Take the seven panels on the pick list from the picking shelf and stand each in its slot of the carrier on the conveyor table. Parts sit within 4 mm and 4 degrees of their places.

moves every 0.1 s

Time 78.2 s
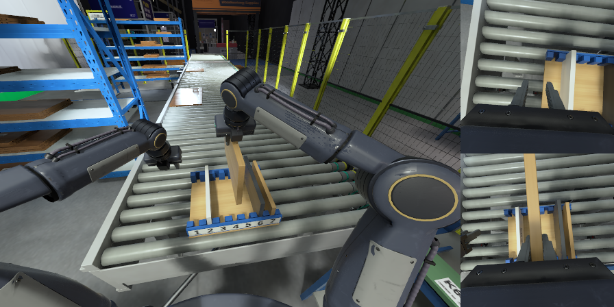C537 R502574364492588546599500516018e568544289 L443604364495590543599498516034e423542266 E500537

R451511500 L445494491499499500500
R452515500501500500500 L446497492
R452519500501500500500 L449498492
R454524500 L454499491500499501500
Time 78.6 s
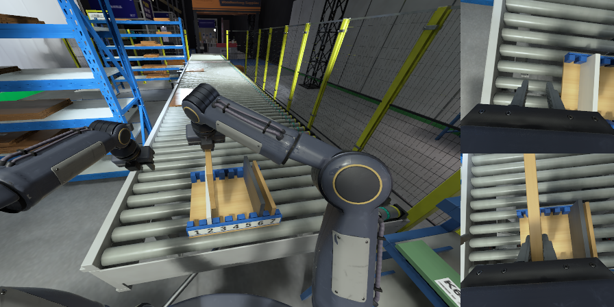C537 R481582365492587548599500516018e554547297 L421603361495591542599498516034e423540259 E500537

R459530500501500500500 L463499493
R464534501502500500500 L476499495
R471537500 L487499497
R482535499 L496499498
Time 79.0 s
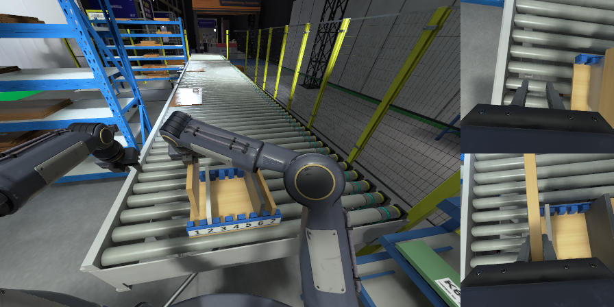C538 R467598366492587549599500516018e543552302 L411603360494591542599499517034e423540257 E500537

R491529498e494509510
R497520498
R501509498
R501502498
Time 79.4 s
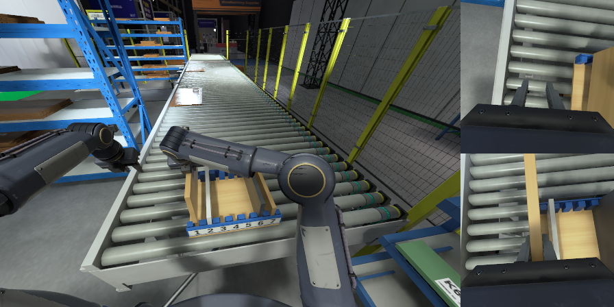C538 R465606365492587549599500516018e541554304 L411603359494591542599499517034e423540257 E500537

hold
hold
R502498498
hold
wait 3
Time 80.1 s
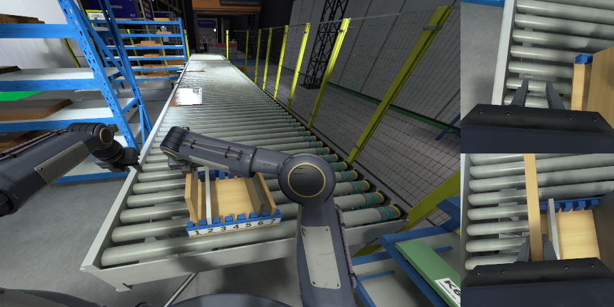C538 R465606365492587549599500516018e541554304 L411603359494591542599499517034e423540257 E500537

R501496499 L502499499
L503498499
hold
hold
hold
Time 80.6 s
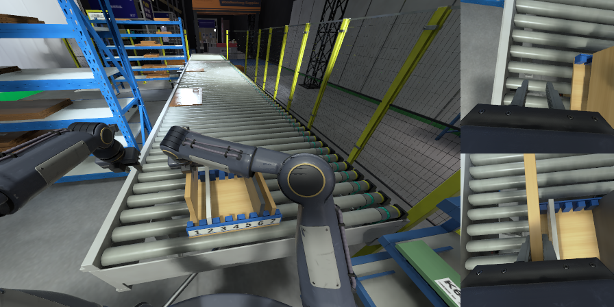C538 R465606366492587549599500516018e541554305 L412603360494591542599499517034e423540257 E500537

R502500498
R503504498
R503509498
R502512498
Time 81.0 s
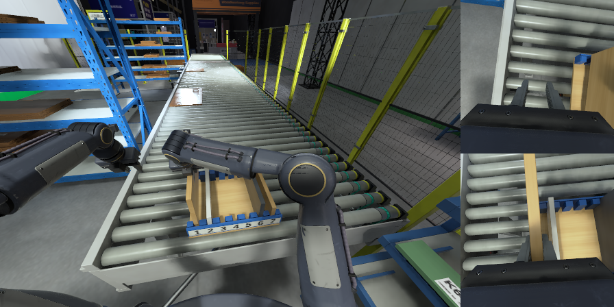C537 R465610365492587549599500516018e542555305 L412603360494591542599499517034e423540257 E500537

R501511497
R502507495
R502505496499500500500
R501505499497500500500
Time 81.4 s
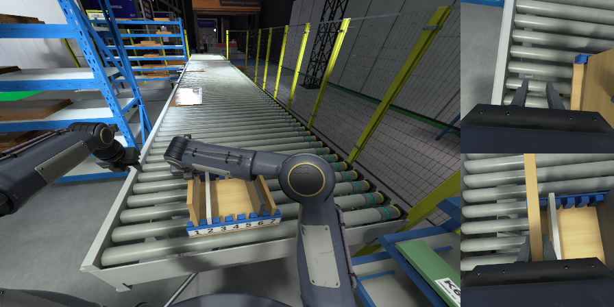C537 R465614365492587548599500516018e542555305 L412603360494591542599499517034e423540257 E500537

R501507502496500500500
R500509501496500499500
R501512501497500499500
R501515501497500500500 L501499498
